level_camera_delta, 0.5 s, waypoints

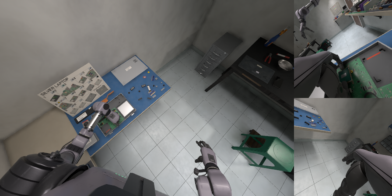R 335 733 -95, 0 100 0, 32 0 95, 96, tips 15 -12 123, 26 105 124, 5 106 125, -16 106 122, -40 102 103. L -273 893 126, 3 100 -1, -79 3 62, 19, tips 15 -22 108, 23 -69 109, 5 -44 65, -12 -42 58, -28 -39 53. Base. Head 19 69. Camera 1709, 0 93 36, 100 0 0

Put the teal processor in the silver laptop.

R500500500500500500500 L501501499500500500508t500505500i500494501m500500500r500501501l500501501 B500500500
